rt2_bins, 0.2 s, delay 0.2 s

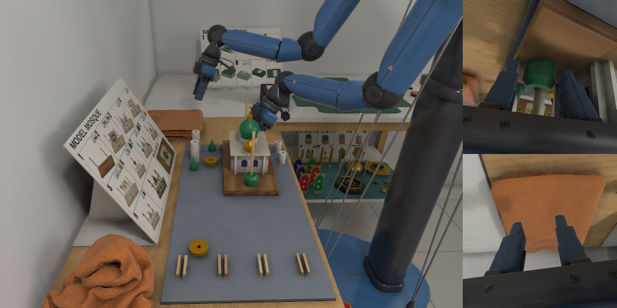R 624 -296 129, 34 6 -94, -17 98 0, 40. L 454 -88 50, 54 15 -83, -26 97 0, 52. Base. Camera 556 904 574, -4 -86 -51, -100 4 2

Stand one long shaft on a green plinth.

0 128 128 128 128 128 128 147 127 127 160 127 129 126 115 128 128 128
